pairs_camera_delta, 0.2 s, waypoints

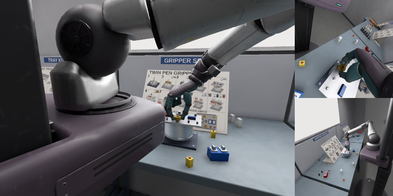R 113 67 574, -1 98 20, -100 -3 8, 19, tips 14 30 124, 23 65 125, 7 64 124, -11 43 56, -22 42 51. Base. Camera 311, 1 -97 -23

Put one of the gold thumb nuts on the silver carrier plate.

position x=-1 y=+0 z=-1 rotation rx=-0.1 ry=+50.6 rz=+11.7 grip=-15 thumb thumb_x=+3 thumb_y=+20 thumb_z=-6 index index_x=-2 index_y=-10 index_z=-3 middle middle_x=+0 middle_y=-9 middle_z=-4 ring ring_x=+0 ring_y=+0 ring_z=+0 little little_x=+1 little_y=+0 little_z=+0 | base forward=+0 left=+0 turn_left=+0.0
